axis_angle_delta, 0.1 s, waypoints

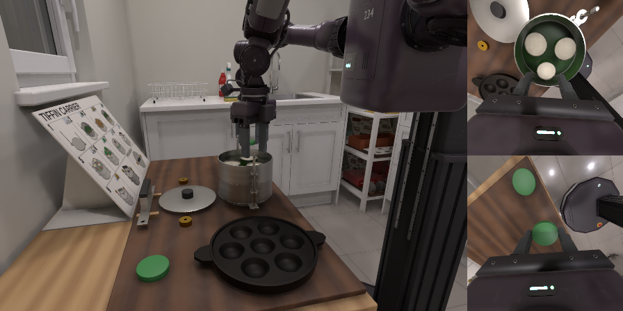R 384 -225 887, 0 1 -100, -97 24 0, 53. L 380 29 928, 0 0 -100, -71 -71 0, 55. Base. Camera 428 645 1115, 1 -95 -31, -100 0 -2

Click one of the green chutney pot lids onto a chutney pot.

right position: 0.3 4.5 3.6; rotation: -0.90 0.41 0.14 0.3; gripper: 4.8
left position: 1.3 0.9 0.7; rotation: 0.20 0.49 0.85 0.2; gripper: 7.2
base: 0.1 0.0 0.0
